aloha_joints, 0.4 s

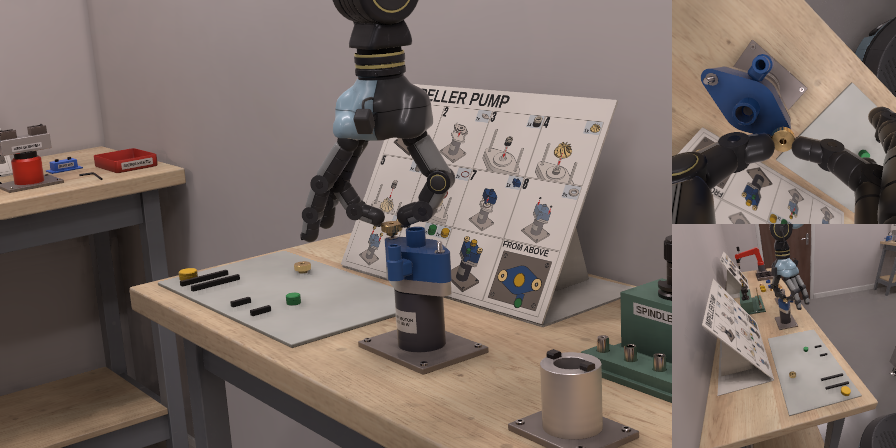R joints 69 67 57 91 117 -60 44, 671 -408 1005, 0 0 -100, -80 60 0, 16, tips 0 -21 161, 30 94 176, 0 18 162, -30 95 176. Torso joints 681. Base. Camera 226 -1652 1334, 28 93 -24, 95 -31 -8
[1.201, 1.162, 0.995, 1.585, 2.039, -1.043, 0.775, 0.10, 0.000, -0.021, 0.161, 0.030, 0.094, 0.176, 0.000, 0.018, 0.162, -0.030, 0.095, 0.176, 0.681, 0.000, 0.000, 0.000]

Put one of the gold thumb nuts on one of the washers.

[1.201, 1.164, 0.993, 1.585, 2.037, -1.041, 0.776, 0.19, 0.000, -0.028, 0.159, 0.030, 0.105, 0.170, 0.000, 0.026, 0.162, -0.030, 0.106, 0.171, 0.681, 0.000, 0.000, 0.000]
